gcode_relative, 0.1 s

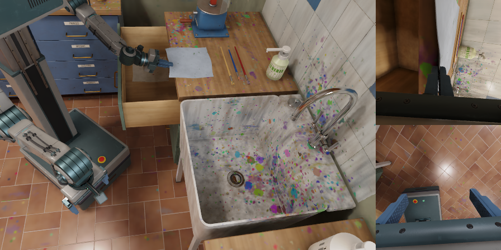R 599 -240 963, 0 0 -100, 0 -100 0, 110. L 364 457 870, 67 67 -31, 22 22 95, 2. Camera 949 -345 1795, -27 51 -82, 80 59 10

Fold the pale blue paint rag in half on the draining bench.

T2 G91 G1 X1.6 Y1.7 Z6.5 A-1.6 B1.5 C0.0 S0.0
